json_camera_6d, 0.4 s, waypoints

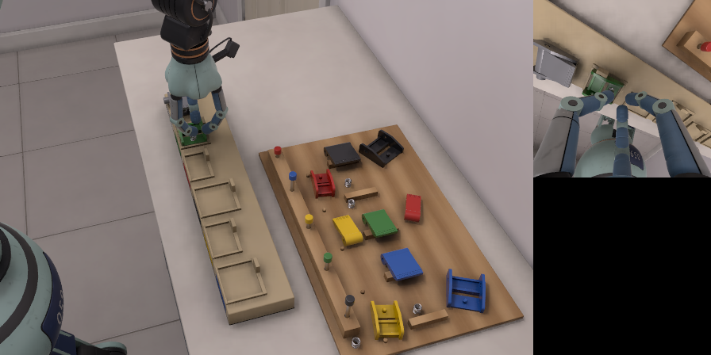R -120 -92 1069, 0 69 72, 29 69 -66, 16, tips 0 -22 146, 12 7 146, -11 6 147. Base. Camera 794, 0 -69 -73
{"arm": {"position": [-0.120, -0.092, 1.069], "rotation": [0.957, -0.210, 0.200, 0.290, 0.692, -0.661], "gripper": 0.016, "thumb": [0.000, -0.022, 0.146], "index": [0.012, 0.007, 0.146], "middle": [-0.011, 0.006, 0.147]}, "base": [0.000, 0.000, 0.000]}

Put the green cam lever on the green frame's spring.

{"arm": {"position": [-0.062, -0.081, 1.025], "rotation": [0.957, -0.211, 0.199, 0.290, 0.672, -0.682], "gripper": 0.016, "thumb": [0.000, -0.022, 0.146], "index": [0.012, 0.008, 0.146], "middle": [-0.011, 0.007, 0.146]}, "base": [0.000, 0.000, 0.000]}
